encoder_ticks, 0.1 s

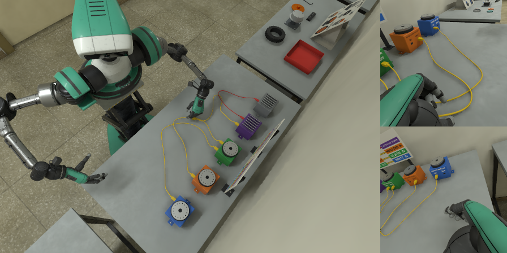R joints 94 119 -95 120 135 -57 12, 327 -352 190, -14 81 -57, 96 -4 -29, 96, tips 15 -12 123, 21 106 124, 4 106 125, -13 107 122, -28 104 102. L joints 1 49 2 116 88 -78 -13, 373 215 55, -34 -35 -87, -75 66 2, 14, tips 15 -26 124, 15 -67 125, 7 -44 74, -10 -40 67, -21 -39 60. Torso joints 258. Base. Camera 763 -295 1207, -25 36 -90, 71 70 9
3113,3404,971,3413,3583,1398,2187,96,15,-12,123,21,106,124,4,106,125,-13,107,122,-28,104,102,2065,2601,2072,3363,3044,1158,1902,14,15,-26,124,15,-67,125,7,-44,74,-10,-40,67,-21,-39,60,258,0,0,2048

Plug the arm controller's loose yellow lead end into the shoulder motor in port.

3114,3404,971,3413,3583,1398,2187,96,15,-12,123,21,106,124,4,106,125,-13,107,122,-28,104,102,2062,2582,2045,3328,3044,1167,1826,14,15,-27,124,15,-67,125,7,-44,73,-10,-40,66,-21,-39,60,258,0,0,2048
